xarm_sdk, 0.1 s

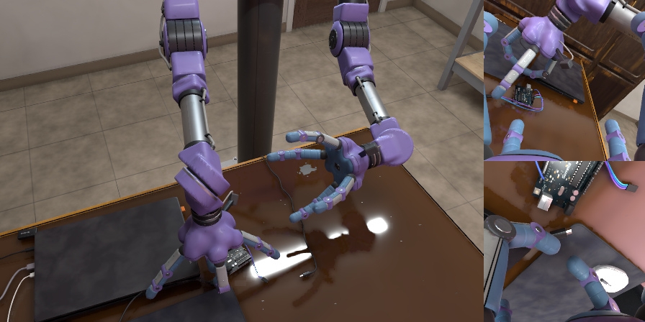R 814 -285 42, 23 2 -97, 96 14 23, 19, tips 0 -21 162, 143 0 160, 0 18 161, -143 0 160. L 689 -81 187, 19 -98 0, -26 -5 97, 195, tips 0 110 179, 110 0 179, 0 -110 179, -110 0 179. Camera 1271 -327 904, -67 14 -73, 20 98 1
right.set_servo_cartesian([814.3, -285.5, 42.2, 166.7, 0.5, 98.0])
right.set_gripper_position(82)
right.move_thumb(0.0, -20.7, 161.8)
right.move_index(142.9, 0.1, 159.9)
right.move_middle(0.0, 17.9, 160.9)
right.move_ring(-143.1, 0.1, 160.0)
left.set_servo_cartesian([688.9, -81.2, 186.6, 90.1, -15.1, 10.9])
left.set_gripper_position(850)
left.move_thumb(0.0, 109.8, 178.8)
left.move_index(109.8, 0.0, 178.8)
left.move_middle(0.0, -109.8, 178.8)
left.move_ring(-109.8, 0.0, 178.8)

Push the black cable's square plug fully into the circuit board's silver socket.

right.set_servo_cartesian([815.3, -286.4, 25.8, 166.5, 0.6, 98.0])
right.set_gripper_position(101)
right.move_thumb(0.0, -21.4, 163.1)
right.move_index(146.2, 0.0, 157.2)
right.move_middle(-0.2, 21.5, 162.7)
right.move_ring(-145.9, -0.1, 157.4)
left.set_servo_cartesian([689.2, -81.3, 186.5, 90.1, -15.1, 10.9])
